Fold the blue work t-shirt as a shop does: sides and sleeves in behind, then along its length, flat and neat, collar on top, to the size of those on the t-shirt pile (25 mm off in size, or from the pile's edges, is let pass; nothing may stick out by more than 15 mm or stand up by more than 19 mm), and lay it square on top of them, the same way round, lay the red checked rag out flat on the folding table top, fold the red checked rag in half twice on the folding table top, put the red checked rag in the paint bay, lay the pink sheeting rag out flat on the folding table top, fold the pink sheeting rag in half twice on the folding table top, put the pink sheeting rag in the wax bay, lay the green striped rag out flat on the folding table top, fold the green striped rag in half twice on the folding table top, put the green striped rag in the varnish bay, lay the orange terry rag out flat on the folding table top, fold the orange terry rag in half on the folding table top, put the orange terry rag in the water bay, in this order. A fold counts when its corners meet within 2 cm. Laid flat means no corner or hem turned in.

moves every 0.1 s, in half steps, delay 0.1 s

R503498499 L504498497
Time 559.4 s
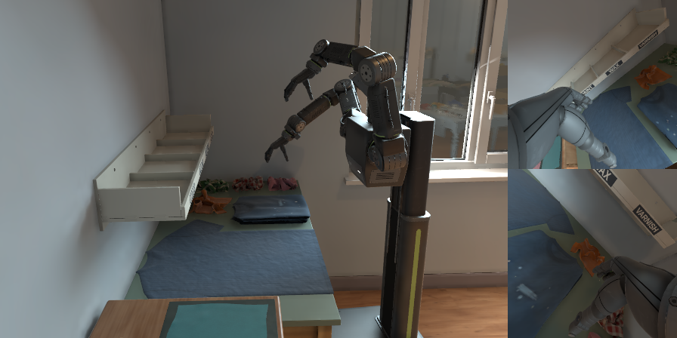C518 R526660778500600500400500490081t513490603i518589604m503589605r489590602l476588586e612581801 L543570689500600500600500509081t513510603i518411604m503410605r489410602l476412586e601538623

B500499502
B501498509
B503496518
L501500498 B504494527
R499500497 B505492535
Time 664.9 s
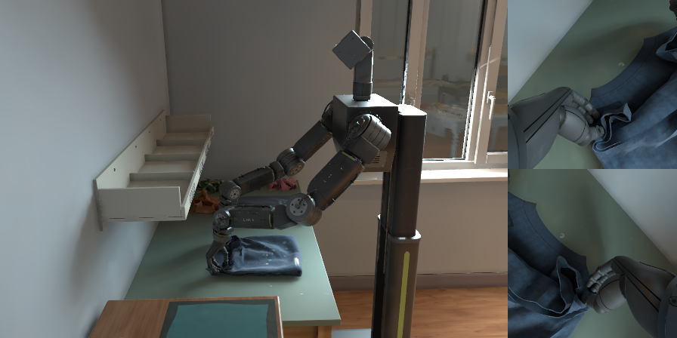C518 R468708666538592501408538497027t513519604i518560606m504559605r489559603l476563593e537640703 L466709610538592496592462493029t513481605i518439606m503440606r489440603l476437593e537640576

Rt500495500i499504499m500505500r501505499l501503499 Lt500504500i500497499l501497499
Rm500501500
Rt500501500
Rt500501500 Lr500499500
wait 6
R502490501500498504500t500494500i500506500m500506500r500506500l500504500 L503490499500502504500t500506500i500495500m500495500r500494500l500495500
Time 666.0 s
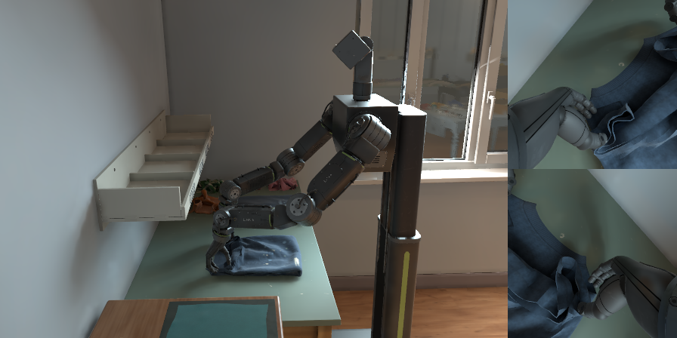C518 R468708666538592501408538497036t513515604i517564605m504564605r490564602l477566592e537640703 L466709610538592496592462493036t513485605i518436605m503436605r489436602l477435592e537640576

R502480501498496508500t500488500i500511500m500512500r500511500l500508500 L503480499501504507500t500511500i500489500m500489500r500489500l500489499
R502464501500494513500t500486500i500514500m500514500r500514500l500511499 L504464497503506512500t500514500i500486500m500486500r500486500l500487498
R502454501499490517500 L504452495503510517500
R504452500499484522500 L506448496503516521500
R507456499496478522500l500503499 L510452498505520522500
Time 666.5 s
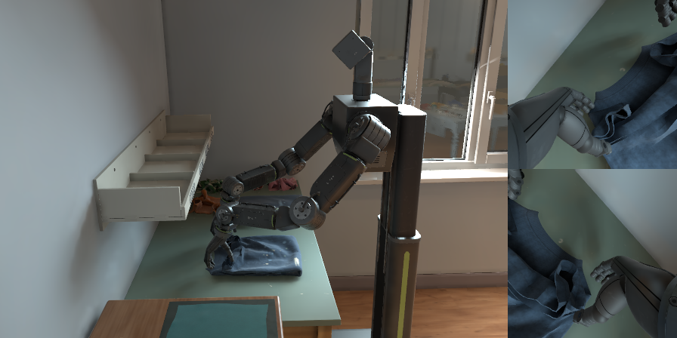C518 R467701666529596502405529492065t513501604i517578605m503578605r490579602l477578591e540641708 L466702609529596496595471487065t513499605i518422605m503422605r489421602l477421590e541642570

R514462498497472521500 L515460500506526520500t500501500l500499500
R521470497497468516500 L523468502505528518500
R529476494498466514500 L530474503504530515500
R535482492496466514500 L536480504503532512500
R540486490495464511500 L540484505504532511500
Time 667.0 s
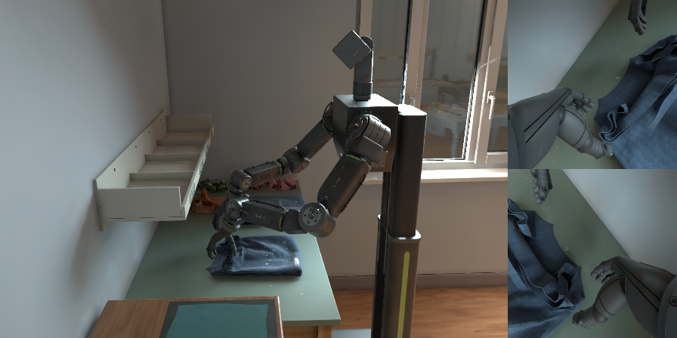C518 R471695666515599505406516471066t513500604i517579605m503578605r490579602l477580590e545641717 L470695610515599494593484468066t513500605i518422605m503421605r489421602l477421590e547643561

R542486491496464509500 L541486506505534509500
R544490490496464509500 L545490508506534507500e519494458
R544494490496464509500 L545492508506534507500
R547498489495464506500 L547496509506534507500
R548502487495464506500 L547498509506534507500
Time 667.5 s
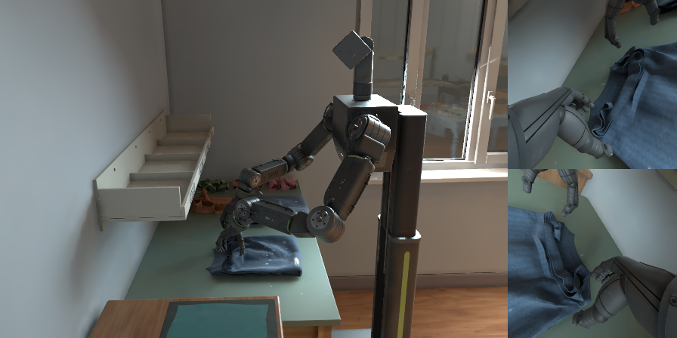C518 R479693664507600505416509447066t513500604i517579605m503578605r490579602l477580590e550641725 L478693612507600495584491446066t513500605i518422605m503421605r489421602l477421590e552643552

R551504486495464506500 L550502512506536507500
R552504487495464506500 L551508513506536505500
R556508484493464506500 L556512513506536505500
R559510483494464504500 L558512514506536505500
R556510484494468504500e511490523 L554512512506532505500
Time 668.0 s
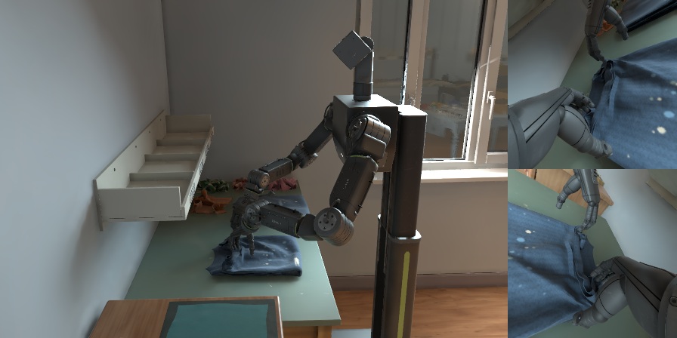C518 R491695660501600502434503425066t513500604i517579605m503578605r490579602l477580590e555640731 L490695615501600498565498424066t513500605i518422605m503421605r489421602l477421590e557642546

R551512486496472503500 L549510514505528503500
R540510490496478503500 L537508511504522502500
R528508491497484501500 L527506508502516501500
R518504495
L508502502
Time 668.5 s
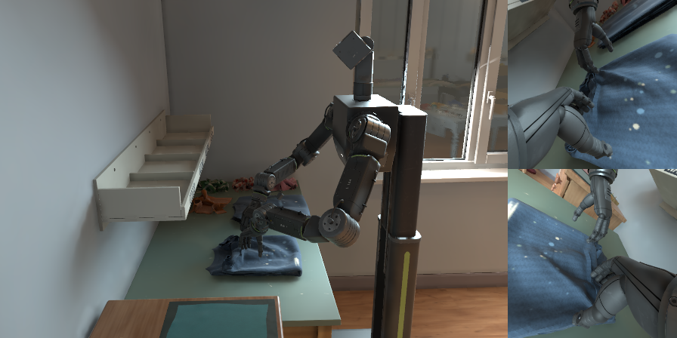C518 R497697658500600500444500417066t513500604i517579605m503578605r490579602l477580590e556639734 L496697617499600499555500417066t513500605i518422605m503421605r489421602l477421590e559641544

hold
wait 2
R500504500 L500504500
R500510500 L500510500
R498518499 L500520500
R496524498500498500500 L498528499
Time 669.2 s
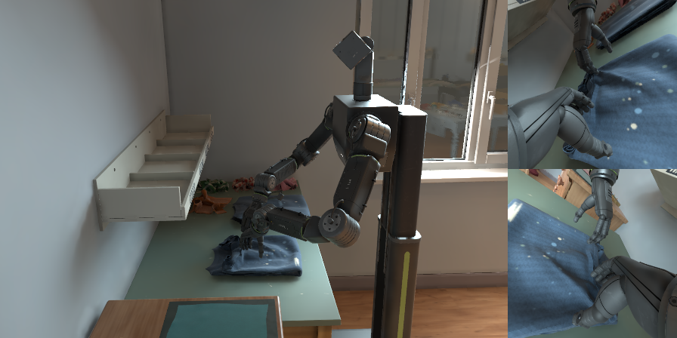C518 R497698658500600500444500417066t513500604i517579605m503578605r490579602l477580590e556639733 L496698617500600500555500416066t513500605i518422605m503421605r489421602l477421590e559641544

R492532498 L496536500501502498500
R487536499 L490540502
R481536498 L481538502
R474530499 L472532503
R465520499 L463522503
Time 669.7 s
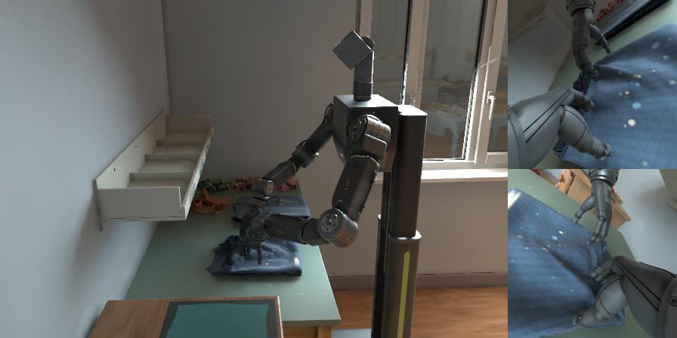C518 R494706658500600500445500416066t513500604i517579605m503578605r490579602l477580590e555641730 L493706617501600500554500416066t513500605i518422605m503421605r489421602l477421590e557643548

R456512499 L458512505
R451506501 L454506505
R451504501 L450504503
R452502504 L451504501
R452500504 L451502501
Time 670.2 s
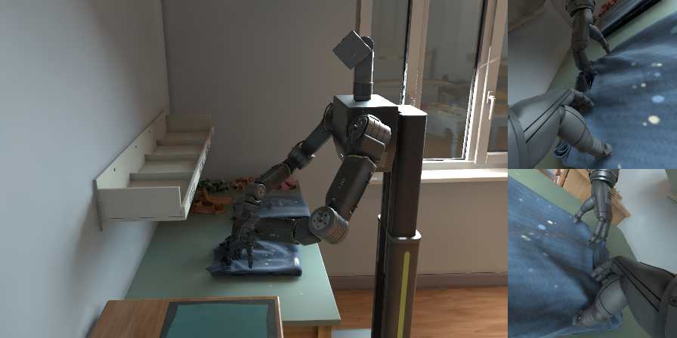C518 R485708658500600500445500416066t513500604i517579605m503578605r490579602l477580590e548640725 L484708618501600500554500416066t513500605i518422605m503421605r489421602l477421590e550643554

R452500504 L451500501
R450500503 L451500501
R450500503 L450498503499498502500
R450500503 L451500501
R451500501500502500500 L450498503
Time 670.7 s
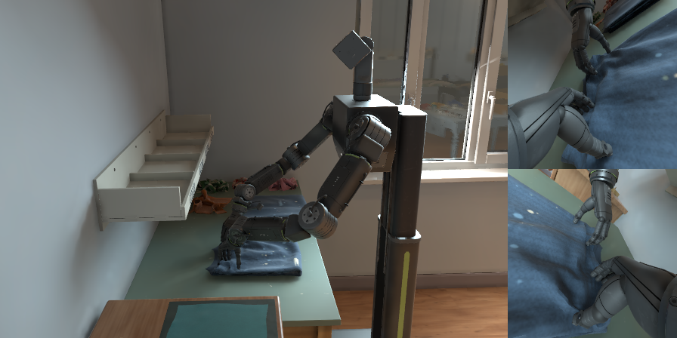C518 R475708659500600500445500416066t513500604i517579605m503578605r490579602l477580590e542639718 L473709618501600500554500416066t513500605i518422605m503421605r489421602l477421590e544641561

R450500503 L450500503500498500500
R449500500500504500500 L448500502500496500500
R451500501 L451500501499494502500
R453500502501508503500 L453500502499492502500
R458494505499510502500 L459494503501490503500
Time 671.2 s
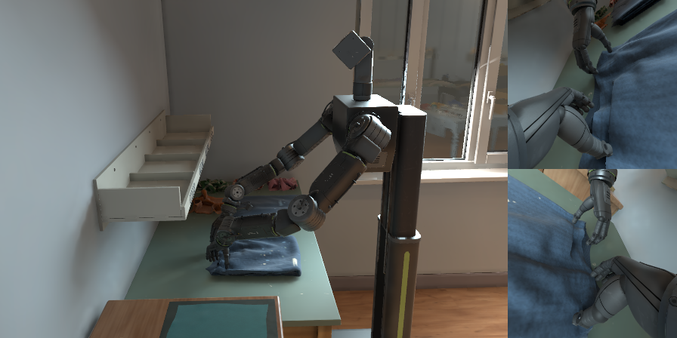C518 R464709659501600500444500417066t513500604i517579605m504578605r490579602l477580590e536637710 L462709618501600500556500417066t513500605i518422605m503421605r489421602l477421590e536638570

R475482506496512505500 L474480499505490504500
R492466507492512507500 L492466494507488508500
R507456508490512511500 L508454493511490510500
R517452506488510512500 L517450492513490510500
R520456505489508510500 L521454492511492510500
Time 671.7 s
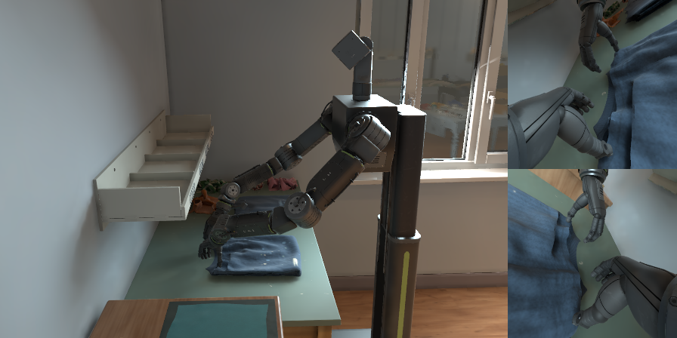C518 R460703660495600495436493423066t513500604i517579605m504578605r490579602l477580590e537637714 L459703618496600505563507422066t513500605i518422605m503421605r489421602l477421590e538638566

R521462503489506508500 L519462491510494507500
R516472503493504506500 L516470494508496506500
R513480501494502504500 L512478497
R508488502 L507486499504498502500
L505494498
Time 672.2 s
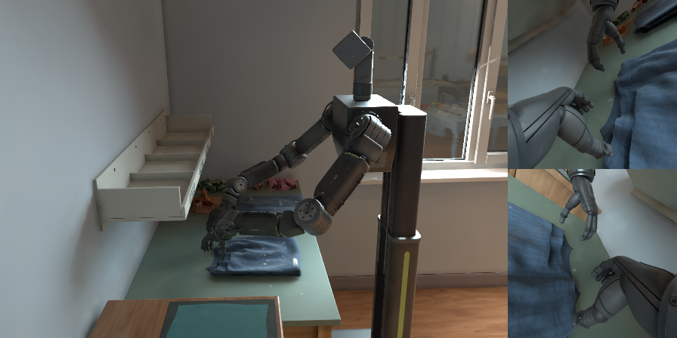C518 R462697661491599490435487425066t513500604i517579605m504578605r490579602l477580590e542637721 L461697617492599510565513425066t513500605i518422605m503421605r489421602l477421590e542639559

hold
hold
hold
R505498498502498501500t500498500i500502500m500502500r500502500l500502499 L511498501500496500500t500502500i500498500m500498500r500498500l500498499
R508498497502492501500 L520498500500494500500
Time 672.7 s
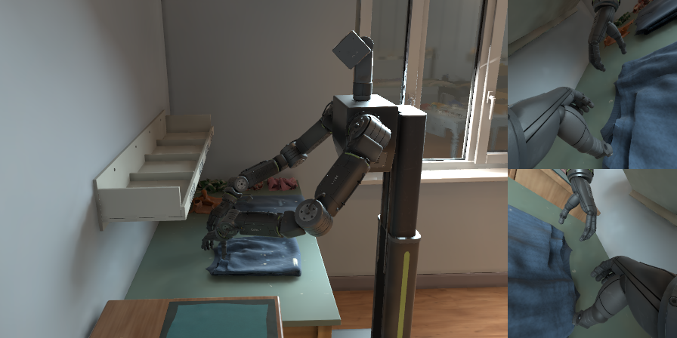C518 R463697661491599490435486425067t513500604i517579605m504579605r490579602l477580590e542637721 L462697617492599511565513426067t513500605i518421605m503421605r489421602l477421590e543640558

R513498495503486499500 L535498501498488499500e521506479
R517498492503478499500 L548496500499482497500
R519498491505472498500 L566500500497476496500
R522498490505468498500 L577500501498472495500
R525498489505464498500e483486494 L581502500498468495500
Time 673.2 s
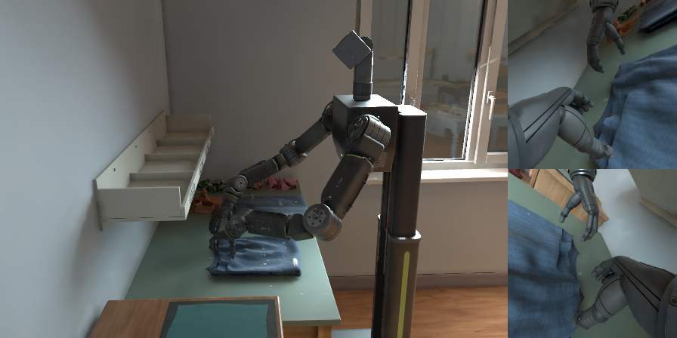C518 R466697659493599492449489415070t513498604i517580605m504580605r490581602l477580590e540636721 L473697617493599508576511436070t513502605i518420605m503420605r489419602l477420590e551643553

R527498489505462498500 L581500500498468495500
R527498489505462498500 L581500500496468494500
R525498489505462498500 L583500501496468494500
R526500488506462496500 L583500501495466496500
R526500488506462496500 L581500500495466496500
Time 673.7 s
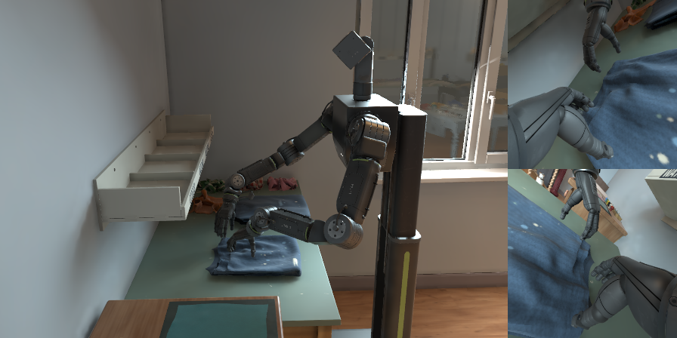C518 R471697657496600494471493404070t513498604i517580605m504580605r490581602l477580590e538634719 L489697617495600505588507454070t513502605i518420605m503420605r489419602l477420590e567650553

R526500488506462496500 L581502500495466496500
R525502489507462499500 L581504500496468494500
R527504490507464499500 L583506501496468494500
R527506490505464498500 L585508502496468494500
R527510490505464498500 L587512503496468494500
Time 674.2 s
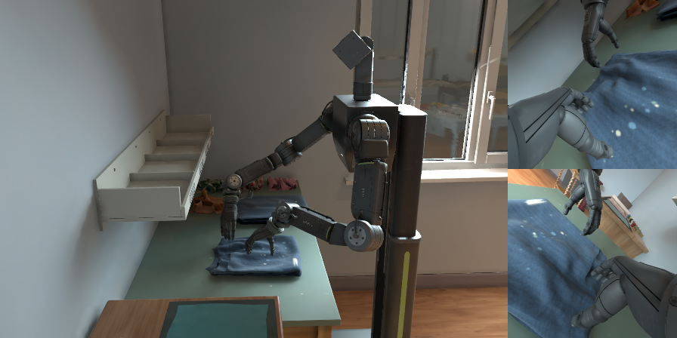C518 R476698655499600498498498400070t513498604i517580605m504580605r490581602l477580590e535633716 L505698616498600502597503476070t513502605i518420605m503420605r489419602l477420590e583655556

R527520490505464498500 L582522503496470494500
R519538491505474498500 L560540504497478496500
R511554494 L534554503
R505554498 L513554501
R503544499 L504544500
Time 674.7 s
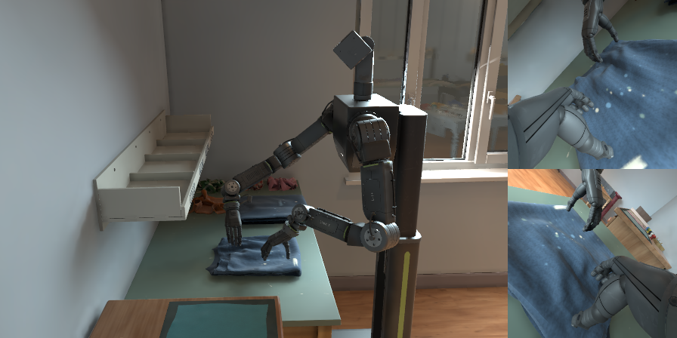C518 R479706654501600501514500401070t513498604i517580605m504580605r490581602l477580590e533635708 L516706617500600500600500490070t513502605i518420605m503420605r489419602l477420590e594657561

R502526501 L502526501
hold
R502502501
hold
hold
hold
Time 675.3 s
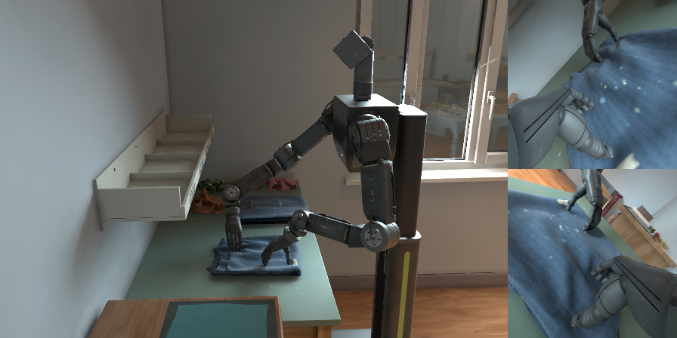C518 R479710654500600501514501401070t513498604i517580605m504580605r490581602l477580590e533635706 L516709617500600500599500490070t513502605i518420605m503420605r489419602l477420590e594657562

L503502499
R502502501
L503504499
R503504499 L502504501
R503504499 L502504501
R503504499 L502504501
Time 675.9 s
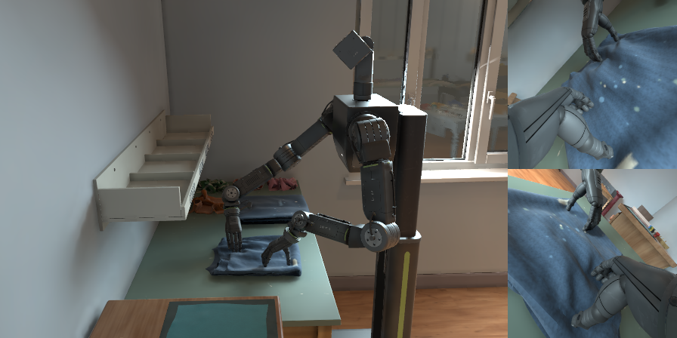C518 R479710654500600501514501401070t513498604i517580605m504580605r490581602l477580590e533636705 L516710617500600500599500490070t513502605i518420605m503419605r489419602l477420590e594657562

R502504501 L502504501
R502504501 L502504501
R502504501 L502504501
R502504501
hold
